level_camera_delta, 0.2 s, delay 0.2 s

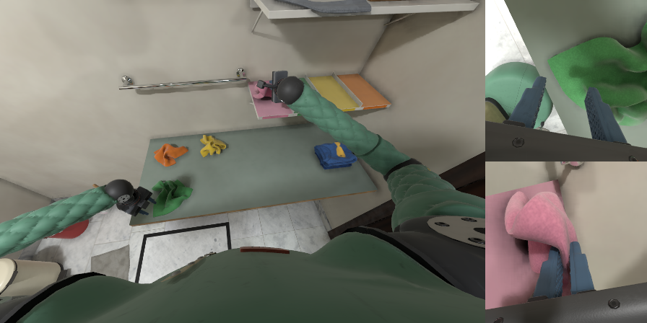R 132 390 695, -13 40 91, -6 -92 40, 10. L -440 755 265, 5 100 6, 39 -7 92, 46. Base. Head -9 54. Camera 1603, 0 82 58, 100 0 0

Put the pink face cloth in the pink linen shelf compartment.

R505535465504500501495 L500500499 B500500500 E500499
